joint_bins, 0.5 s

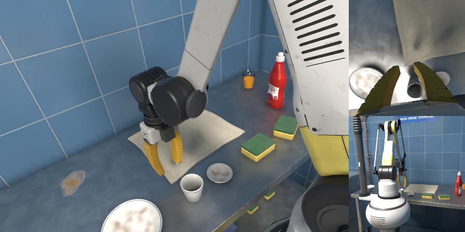R joints -8 25 153 -1 90 6, 439 56 62, 0 -1 -100, 3 -100 1, 41. Torso joints 113. Camera 13 246 532, 73 -41 -55, -56 -82 -14

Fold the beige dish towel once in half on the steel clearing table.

126 131 130 128 128 130 93 128
